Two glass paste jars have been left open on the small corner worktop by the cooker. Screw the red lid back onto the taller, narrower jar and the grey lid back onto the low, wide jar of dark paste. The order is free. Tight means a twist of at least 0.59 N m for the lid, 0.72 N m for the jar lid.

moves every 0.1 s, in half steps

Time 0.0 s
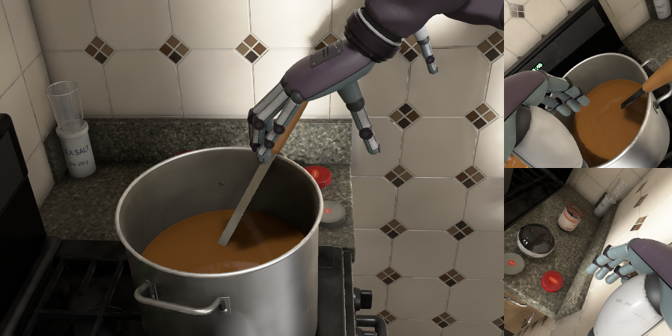C534 R557625510500600500400500510114t515476637i521609641m504609641r487610636l472611618e668559477 L512603412500600500600500490114t515524637i521391641m504391641r487390636l472389618e611557350

R503498499 L503498499
hold
Ri501500500r500488501l500497502
Ri502500500m501500500r501451491l498472508
Rm502500500r502429464l501433494 L502498496
Ri502500500m502500500r504439438l505424460
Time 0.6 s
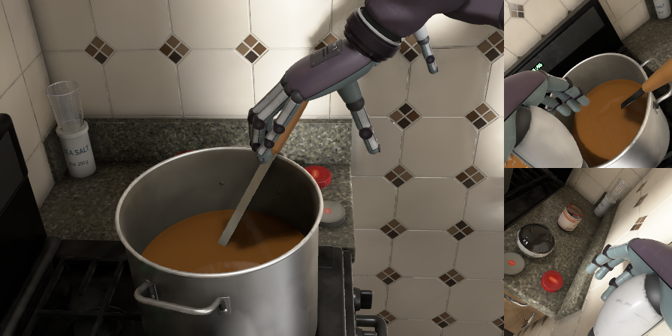C534 R557625511500600500400500510114t515475637i523609641m505609641r489561626l470578626e668559477 L512603412500600500600500490114t515524637i521391641m504391641r487390636l472389618e611557350

Rr503470450l507453439
Rr502493475l504487453
Rr500499492l502502482
R502498496t500501500i500499500m500499500r500501494l501501494
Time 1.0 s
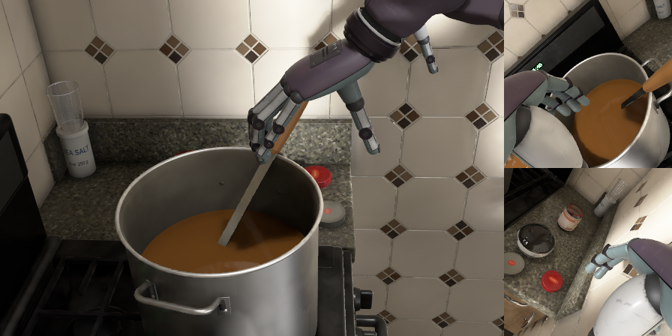C534 R557625511500600500400500510114t515475637i524609641m506609641r491531575l477531566e668559477 L512603412500600500600500490114t515524637i521391641m504391641r487390636l472389618e611557350

R492508483500494500500t500511502i500488500m500488500 L521504503506502501500
R477526460500482500500t500513502 L549514509514508498500
R461544438500470500500t500514502i500489500m500488500 L578526517524512496500
R449558421500462500500t500505502i499500500m500499500r500500499 L598534521531516495500
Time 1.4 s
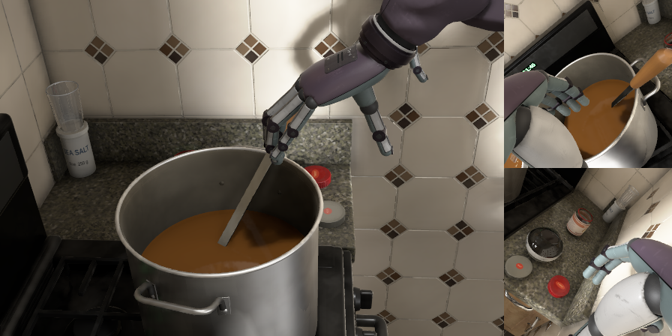C534 R554628507500600500400500504098t515485639i524598641m506599641r491532571l478531563e665559479 L516604414501600505599500488114t515524637i521391641m504391640r487390636l472389618e615556345

R443566409500458500500t500515504i499494501m500494500r500500497l500501498 L607542526534518494500
R438568405499456502500t500502499i500496500m500496500r499500500l500501500 L611548527536520493500
R438568405499456502500t500503501i500493500m500492500r500500499l500500499 L601562525536520493500
R438568407499454502500t501518501i500485499m500484498r500501497l500500497 L586580525539520492500
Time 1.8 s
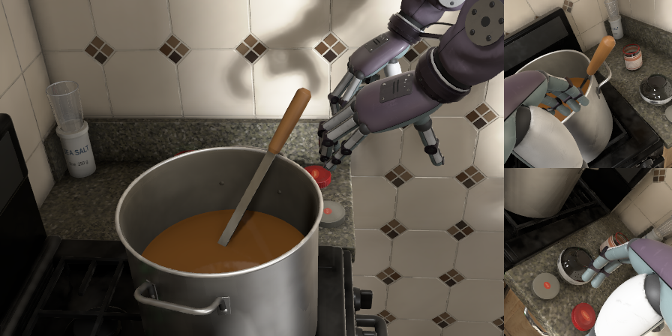C534 R544639492501600500402501479081t515496642i523592641m506593641r491532569l478532562e653558483 L534612419506597524597500477114t515524637i521391641m504391640r487390636l472389618e627556334

R438568410499454502500t500500499i500498500m500497500r500500501l500500501 L568598521537520491500
R440566415499456502500t500513499i500494500m500494499r500500499l500500499 L553610518536518493500
R453554431499460502500t499485496i501509500m500510501r500499503l500500503 L542604515532516493500
R469540457500466500500 L532586513527512495500
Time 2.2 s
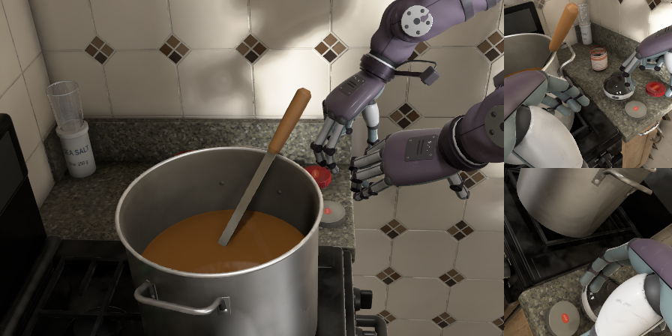C534 R533651477500600500412500453065t515504642i523585641m506584640r491532568l478532561e636559484 L546628424514589543594502465114t515524637i521391641m504391640r487390636l472389618e630557331

R482526476499472502500 L524570509521510497500
R488518488499476502500 L523562508517508497500
R491514491499474502500 L523560508517508497500
R492514494500472500500 L523558508517510497500
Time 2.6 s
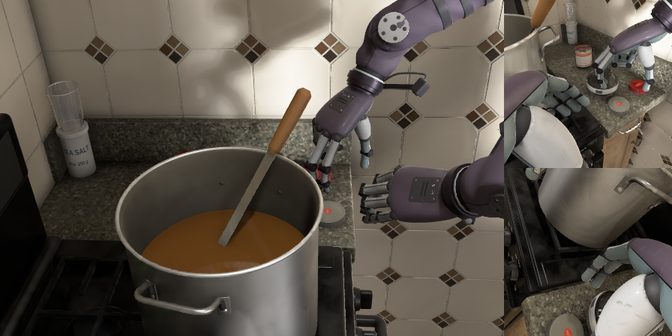C534 R529656472500600500422500437085t515492640i524592641m506592641r491532570l478532563e628561484 L552642427520582554591505460114t515524637i521391641m504391640r487390636l472389618e625557333

R491514496500468500500 L520556509517510497500
R492514498500464500500 L519550511517510497500e446510503
R491514500500460500500 L517542510514508498500e446514497
R492516503500458500500 L513528506512506499500
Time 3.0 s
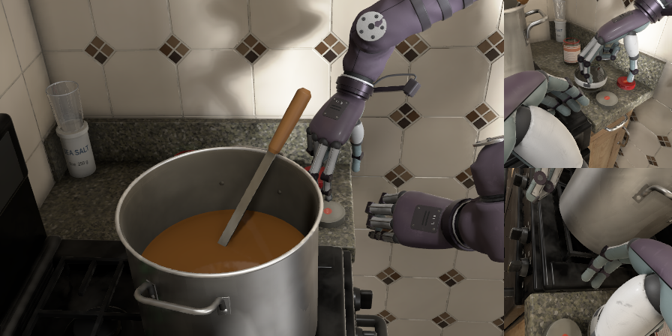C534 R527659472500600501435500424085t515492640i524592641m506592641r491532570l478532563e622563486 L554651429524577560589507456114t515524637i521391641m504391640r487390636l472389618e617558335

R494516504498456499500
R495516506498454499500
R495514506500454500500
R494514508500456500500
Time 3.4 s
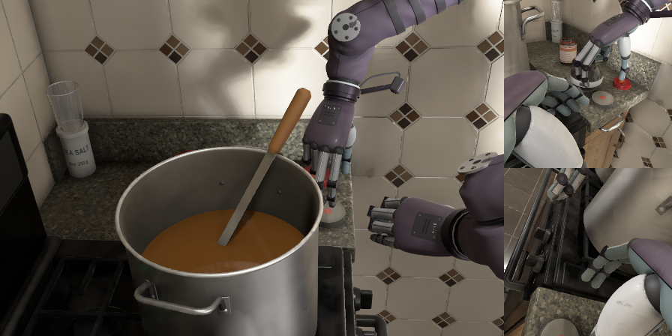C534 R526662473500600500460500408085t515492640i524592641m506592641r491532570l478532563e614567488 L556653430525574562589508454114t515524637i521391641m504391640r487390636l472389618e614559334

R494514508500456500500
R496514509500456500500
R496514509500456500500
R496514509500456500500
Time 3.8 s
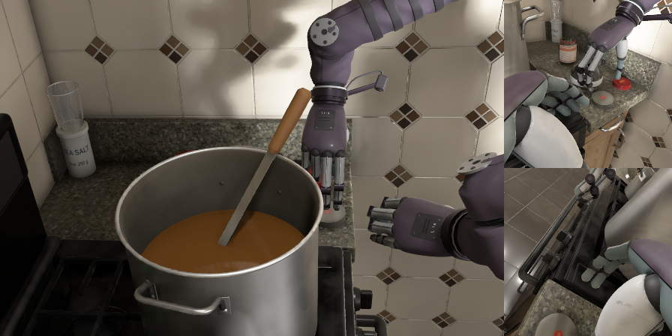C534 R524665475500600500486500401085t515492640i524592641m506592641r491532570l478532563e606572490 L555653430525574562589508454114t515524637i521391641m504391640r487390636l472389618e614559334

R497514512500454500500
R497514512500456500500
R497512512500458500500
R498510510500462500500
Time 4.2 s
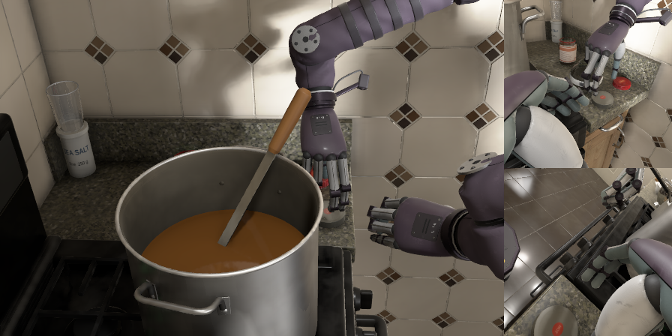C534 R524667477500600500513500401085t515492640i524592641m506592641r491532570l478532563e600577491 L555653430525574562589508454114t515524637i521391641m504391640r487390636l472389618e614559334

R498508508500466500500
R499506506500472500500
R499506506501478498500
hold
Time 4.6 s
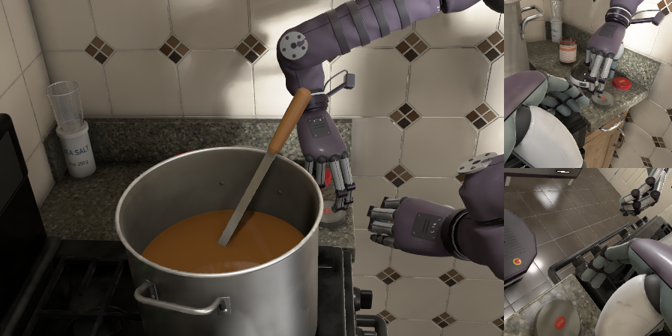C534 R523669478500600500529500404085t515492640i524592641m506592641r491532570l478532563e595581492 L556653430525574562589508454114t515524637i521391641m504391640r487390636l472389618e614559334

hold
R501498498502498501500
hold
hold
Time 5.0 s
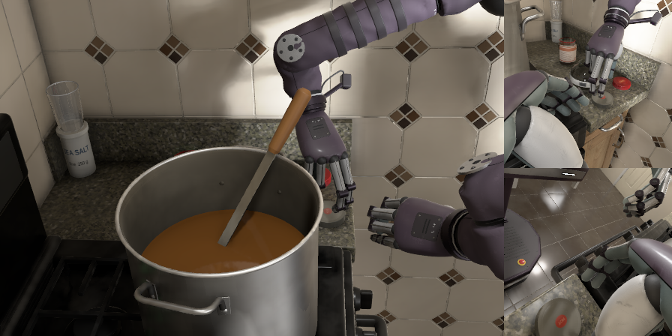C534 R523669478500600500533500406085t515492640i524592641m506592641r491532570l478532563e594582491 L556653430525574562589508454114t515524637i521391641m504391640r487390636l472389618e614559334

R503498499
hold
hold
R505496498 L503498499
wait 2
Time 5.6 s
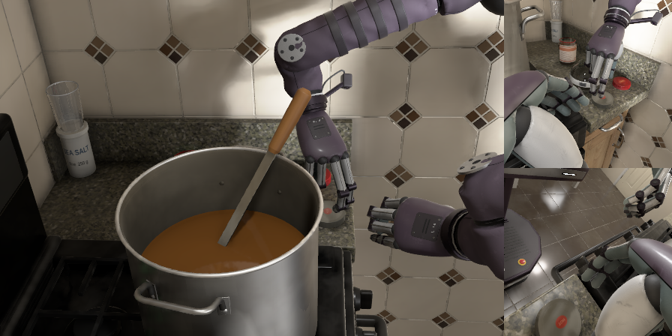C534 R523669478500600500533500406085t515492640i524592641m506592641r491532570l478532563e595581491 L556653430525574562589508454114t515524637i521391641m504391640r487390636l472389618e614559334

hold
L503498499
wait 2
L503500499
L500504500498496499500
L496510505497492496500
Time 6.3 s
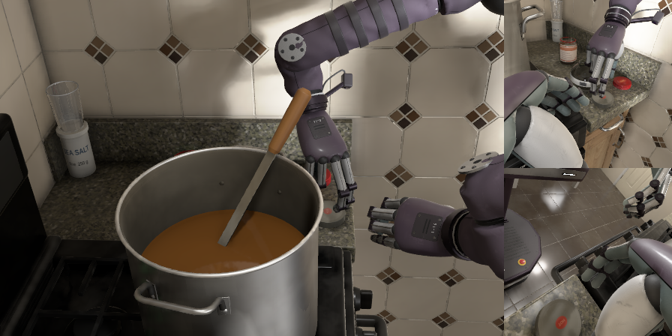C534 R523669478500600500533500406085t515492640i524592641m506592641r491532570l478532563e595581491 L556653430525574562589508455114t515524637i521391641m504391640r487390636l472389618e614559334

L491520509494488495500
L487528514493484492500
L483536518492478494500
L481542522492472494500
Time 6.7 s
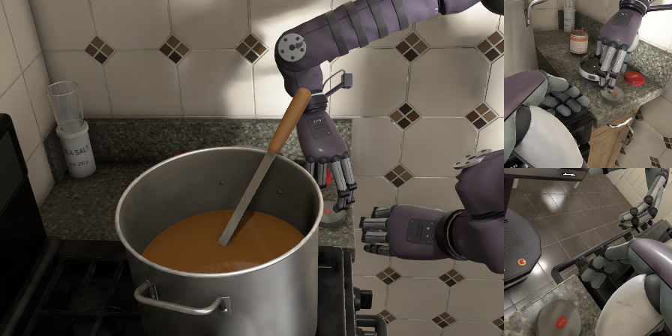C534 R523669478500600500533500406085t515492640i524592641m506592641r491532570l478532563e595581491 L553658432522576561593503463114t515524637i521391641m504391640r487390636l472389618e610559337

L477546525492466494500
L477546527492462494500e444518525
L476544528495458496500e443518533
L476536533498456499500e442520539
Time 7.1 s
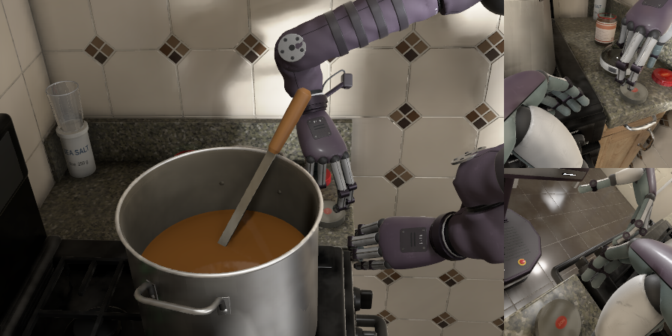C534 R523669478500600500533500406085t515492640i524592641m506592641r491532570l478532563e595581491 L548667437511578561599497487114t515524637i521391641m504391640r487390636l472389618e601562341

L475530535503454504500e438526537
L478524534506452505500e436530538
L480516533512454508500e438534539
L486504531515454509500e440534538
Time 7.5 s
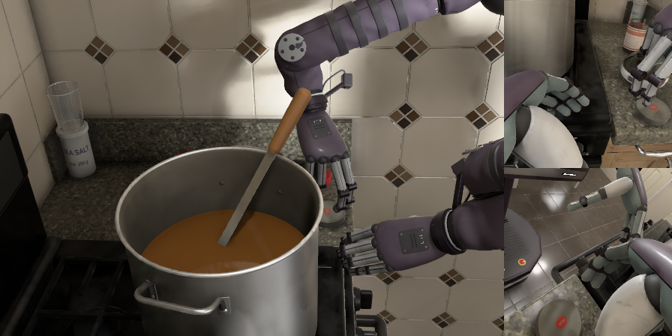C534 R523669478500600500533500406085t515492640i524592641m506592641r491532570l478532563e595581491 L543671442494576564599499511114t515524637i521391641m504391640r487390636l472389618e591567347

L488496530519456511500e443536537
L493488525524458511500e446538536
L496484522525460512500e449538534
L499478517525464512500e454538532
